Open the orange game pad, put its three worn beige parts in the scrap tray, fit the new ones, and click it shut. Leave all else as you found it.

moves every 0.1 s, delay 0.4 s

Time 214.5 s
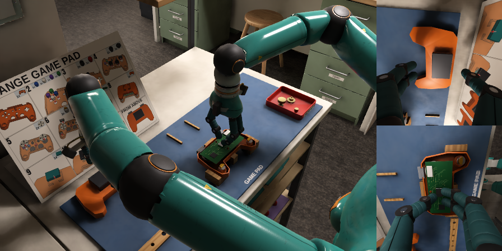C541 R521657422500600500576500436008t500487645i512512646m488512647e588594454 L445660394500600500424500565088t500553646i512448647m488448647e484597331

R535499541e544500514
R534500540e541499510 L500500500
R531499537500501500500
R523499528
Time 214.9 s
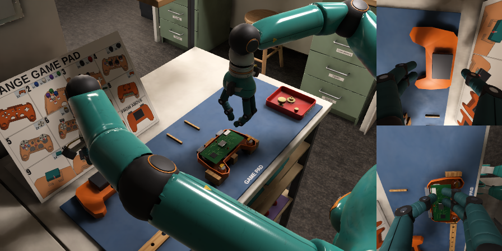C541 R532651435500600500576500435008t500487645i512512646m488512647e601592459 L445660394500600500424500565088t500553646i512448647m488448647e484598331

R515499519501501499500
R507498509
R502499502
R500500500500500500500
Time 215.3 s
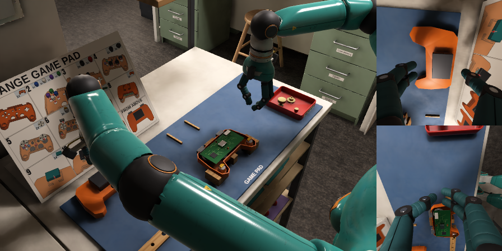C541 R546651452499600500575500434008t500487645i512512646m488512647e619592464 L445659394500600500424500565088t500553646i512448647m488448647e484598331

hold
L500501500
L499506501
L499511502
R500500500 L500513501500501500500
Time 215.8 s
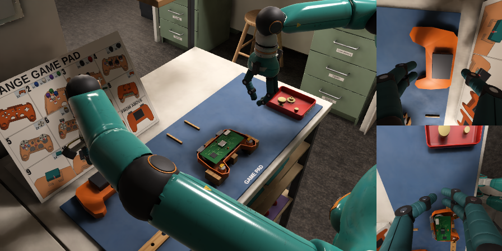C541 R549651455500600500575500434008t500487645i512512646m488512647e623593465 L445660394500600500424500565088t500553646i512448647m488448647e484598331

L500514500
L499515499
L499514499e499502500
L500510500
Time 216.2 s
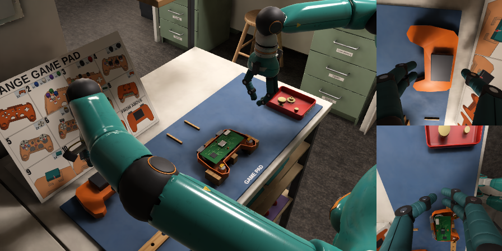C541 R549651455500600500575500434008t500487645i512512646m488512647e623593465 L445663395500600500424500565088t500553646i512448647m488448647e484599331

L500506501
L500504501
hold
hold
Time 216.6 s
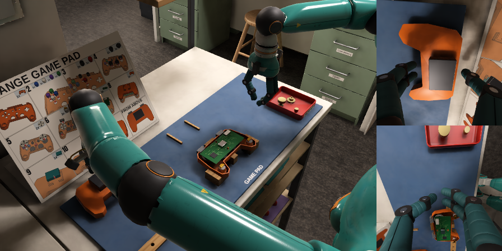C541 R549651455500600500575500434008t500487645i512512646m488512647e623593465 L445669394500600500425500566088t500553646i512448647m488448647e483601331

hold
Lt500494500i500505500m500505500
hold
Lt500495500i500505500m500505500
Li500505500m500505500
Li500505500m500505500
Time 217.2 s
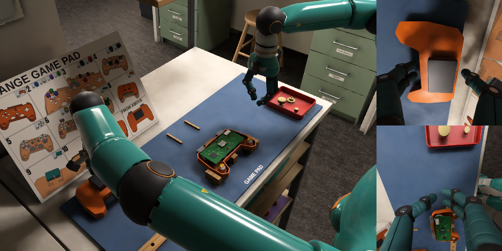C541 R549650455500600500575500434008t500487645i512512646m488512647e623593465 L445670395500600500425500566088t500553646i512448647m488448647e483602332

Lt500499500i500505500m500505500
Lt500498500i500505500m500505500
Lt500497500i500505500m500505500
Lt500496500i500505500m500505500
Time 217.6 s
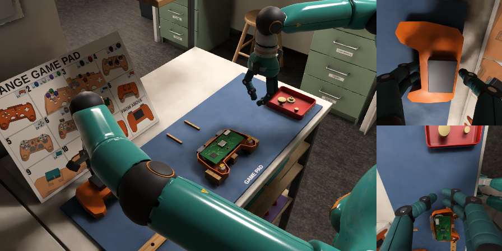C541 R549650455500600500575500434008t500487645i512512646m488512647e623593465 L445670395500600500425500566076t500547646i512454647m488454647e483602332

Lt500496500i500501500m500501500
Lt500492500i500505500m500505500
Lt500484498i500512498m500512498
Lt500476496i500518497m500518497
hold
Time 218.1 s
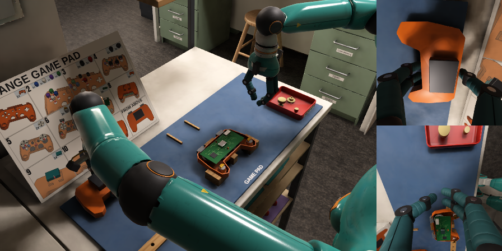C541 R549651455500600500575500434008t500487645i512512646m488512647e623593465 L445670395500600500425500566069t500545646i512459647m488459647e483602332

Lt500476496i500520497m500519497
L500496500
L500489500
L500478501
L500469501
L504465501
L510466502
L520474505
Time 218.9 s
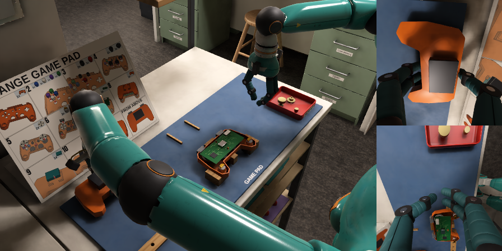C541 R549651455500600500575500434008t500487645i512512646m488512647e623593465 L445668395500600500425500566066t500543645i512460646m488460646e484601332

L531486511
L541494516
L546498519
L549499519
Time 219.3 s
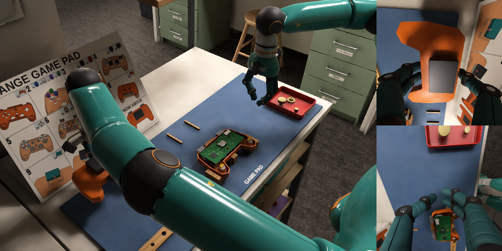C541 R549651455500600500575500434008t500487645i512512646m488512647e623593465 L447654395500600500425500566066t500543645i512460646m488460646e485595331

L549498517
L548499515e510488509
L547501516e513487511
L548502516e513491514
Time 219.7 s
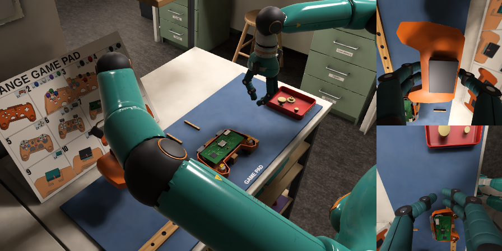C541 R549651455500600500575500434008t500487645i512512646m488512647e623593465 L463650402500600500425500566066t500543645i512460646m488460646e488589331

L550502517
L551501518500499500500
L550500518
L547500517
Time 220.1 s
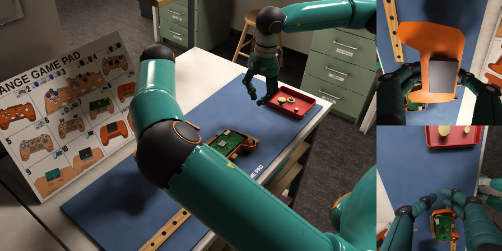C541 R549650455500600500575500434008t500487645i512512646m488512647e623593465 L485650409499600500425500566066t500543645i512460646m488460646e492583335

L541501516
L529505512
L517511507
L508514503
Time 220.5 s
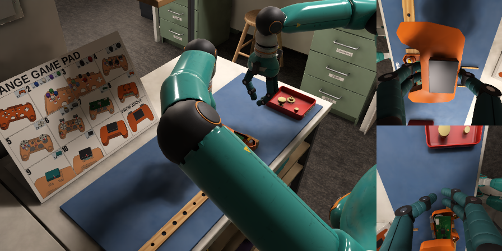C541 R549650455500600500575500434008t500487645i512512646m488512647e623593465 L507651416499600500424500565066t500543645i512460646m488460646e499581343

L503513500
L500508499
hold
L500500500
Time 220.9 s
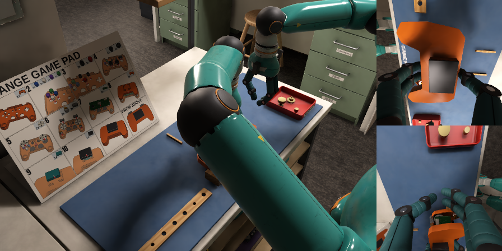C541 R549650455500600500575500434008t500487645i512512646m488512647e623593465 L520653421499600500424500565066t500543645i512460646m488460646e505581350

hold
hold
L500500500
hold
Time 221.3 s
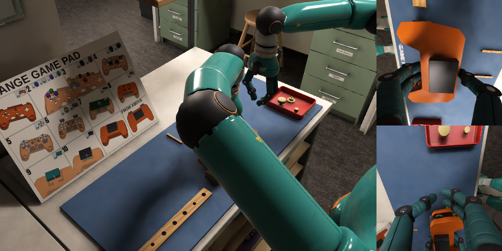C541 R549651455500600500575500434008t500487645i512512646m488512647e623593465 L521657421500600500424500565066t500543645i512460646m488460646e505583350

hold
L500504500
L501508501501500499500
L501508501
L500506501500500500500
L500505501
L500504500
L500503500
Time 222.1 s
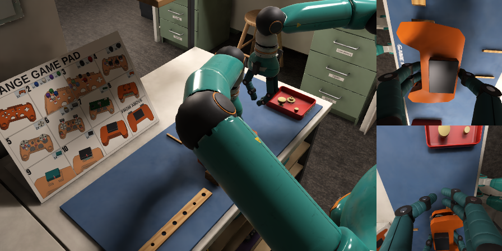C541 R549651455500600500575500434008t500487645i512512646m488512647e623593465 L521659422500600500424500565066t500543645i512460646m488460646e504584350

L500503499
L500504500
L501504500
L501505500
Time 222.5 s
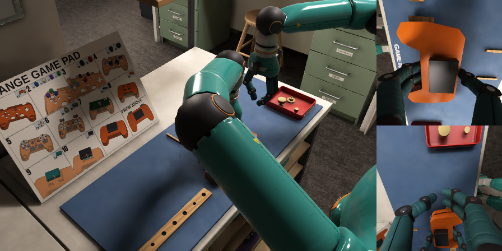C541 R549651455500600500575500434008t500487645i512512646m488512647e623593465 L521662422500600500424500565066t500543645i512460646m488460646e504585351

L502506500
hold
hold
L501504500
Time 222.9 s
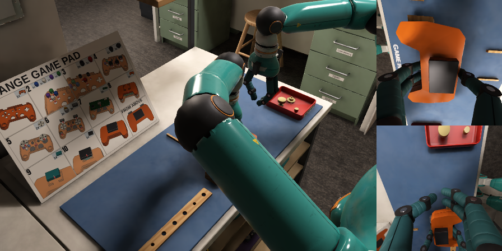C541 R549650455500600500575500434008t500487645i512512646m488512647e623593465 L521663422500600501424500565066t500543645i512460646m488460646e504586351

L501502501
L501500501
L501498501
L501497501
L501495501
L500495500
L500496500
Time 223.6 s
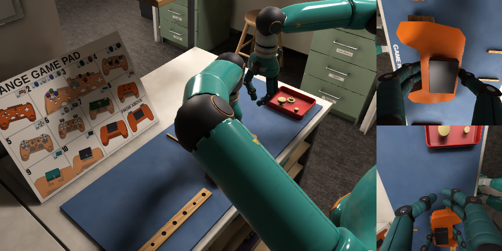C541 R549651455500600500575500434008t500487645i512512646m488512647e623593465 L521663422500600500424500565066t500543645i512460646m488460646e504586351

L500497500
hold
hold
hold
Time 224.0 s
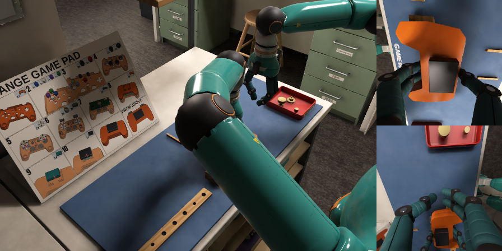C541 R549650455500600500575500434008t500487645i512512646m488512647e623593465 L522661422500600500424500565066t500543645i512460646m488460646e504585351

hold
L500502499
L500504499
L500505499
L500504499
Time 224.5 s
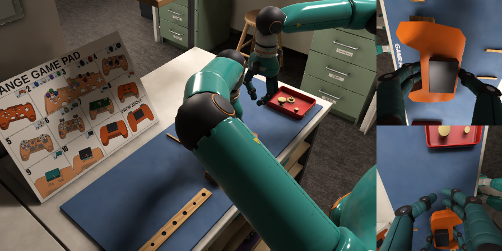C541 R549650455500600500575500434008t500487645i512512646m488512647e623593465 L522661422500600500424500565066t500543645i512460646m488460646e504585351

L500502499
hold
hold
hold
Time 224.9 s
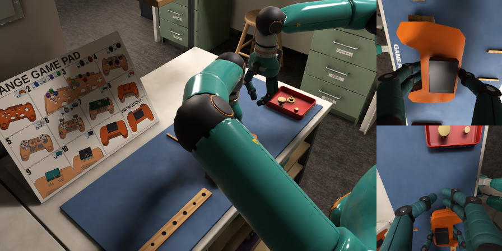C541 R549651455500600500575500434008t500487645i512512646m488512647e623593465 L521663422500600500424500565066t500543645i512460646m488460646e504585351

hold
Lt500488499i500510499m500510499
Lt500499500i500501500m500501500
Lt500502500i500499500m500498500
Lt500502500i500497500m500497500
Lt500503500i500496500m500496500
L500501500t500507500i500490500m500491500
Lt500510500i500489500m500489500
Lt500506500
hold
